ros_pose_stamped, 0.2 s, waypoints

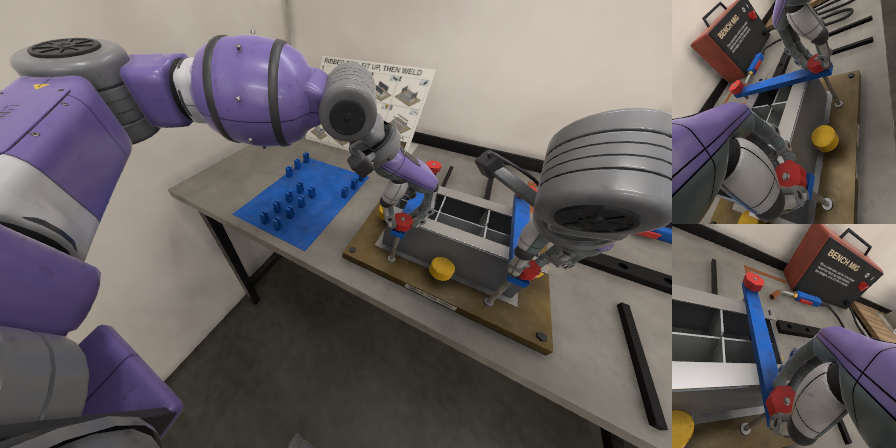R 491 -96 145, 1 1 -100, 81 -58 0, 26, tips 12 29 123, 24 67 125, 7 72 125, -11 43 56. L 491 94 144, 0 0 -100, -61 79 0, 25, tips 22 -27 124, 26 -67 126, 6 -66 125, -10 -43 56. Base. Camera 172 43 435, 60 36 -71, 52 -85 0
right_pose: {position: {x: 0.4911, y: -0.0961, z: 0.1446}, orientation: {x: -0.889, y: -0.458, z: -0.006, w: 0.003}}
right_gripper: {position: 0.0256}
right_thumb: {thumb_x: 0.0118, thumb_y: 0.0286, thumb_z: 0.1233}
right_index: {index_x: 0.0243, index_y: 0.0666, index_z: 0.1249}
right_middle: {middle_x: 0.0065, middle_y: 0.0718, middle_z: 0.1250}
right_ring: {ring_x: -0.0107, ring_y: 0.0431, ring_z: 0.0560}
left_pose: {position: {x: 0.4907, y: 0.0938, z: 0.1440}, orientation: {x: -0.323, y: 0.947, z: 0.000, w: 0.002}}
left_gripper: {position: 0.0250}
left_thumb: {thumb_x: 0.0222, thumb_y: -0.0267, thumb_z: 0.1238}
left_index: {index_x: 0.0255, index_y: -0.0674, index_z: 0.1258}
left_middle: {middle_x: 0.0057, middle_y: -0.0660, middle_z: 0.1250}
left_ring: {ring_x: -0.0098, ring_y: -0.0426, ring_z: 0.0559}
base: {forward: 0.0000, left: 0.0000, turn_left: 0.000}

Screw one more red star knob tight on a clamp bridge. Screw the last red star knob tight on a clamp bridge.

right_pose: {position: {x: 0.4911, y: -0.0961, z: 0.1446}, orientation: {x: -0.901, y: -0.435, z: -0.007, w: 0.003}}
right_gripper: {position: 0.0115}
right_thumb: {thumb_x: 0.0251, thumb_y: 0.0627, thumb_z: 0.1080}
right_index: {index_x: 0.0213, index_y: 0.0512, index_z: 0.1190}
right_middle: {middle_x: 0.0052, middle_y: 0.0527, middle_z: 0.1178}
right_ring: {ring_x: -0.0107, ring_y: 0.0432, ring_z: 0.0560}
left_pose: {position: {x: 0.4894, y: 0.0937, z: 0.1441}, orientation: {x: -0.322, y: 0.947, z: 0.000, w: 0.002}}
left_gripper: {position: 0.0094}
left_thumb: {thumb_x: 0.0081, thumb_y: -0.0603, thumb_z: 0.1087}
left_index: {index_x: 0.0221, index_y: -0.0476, index_z: 0.1193}
left_middle: {middle_x: 0.0054, middle_y: -0.0503, middle_z: 0.1186}
left_ring: {ring_x: -0.0098, ring_y: -0.0417, ring_z: 0.0565}
base: {forward: 0.0001, left: 0.0004, turn_left: 0.000}
